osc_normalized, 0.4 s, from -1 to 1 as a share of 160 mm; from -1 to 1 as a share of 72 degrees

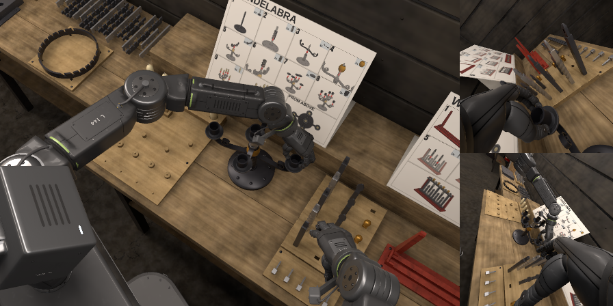R 471 -225 324, 0 0 -100, 44 90 0, 81, tips 13 -10 103, 18 89 104, 3 89 105, -11 90 102, -24 88 86. L 644 22 153, 0 2 -100, -43 90 2, 28, tips 14 -19 105, 21 -60 105, 5 -60 105, -8 -33 49, -18 -33 45. Base. Camera 188 -290 1190, 28 37 -89, 80 -59 1

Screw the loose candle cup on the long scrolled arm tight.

[-0.001, -0.004, 0.000, 0.000, 0.000, 0.000, -1.00, 0.000, 0.000, 0.000, 0.000, 0.000, 0.000, 0.000, 0.000, 0.000, 0.000, 0.000, 0.000, 0.000, 0.000, 0.000, -0.005, -0.002, -0.003, 0.001, 0.000, 0.541, 0.09, -0.002, 0.013, 0.000, -0.007, -0.018, 0.000, 0.000, -0.008, 0.000, 0.000, 0.000, 0.019, 0.005, 0.007, 0.019, 0.000, 0.000, 0.000]
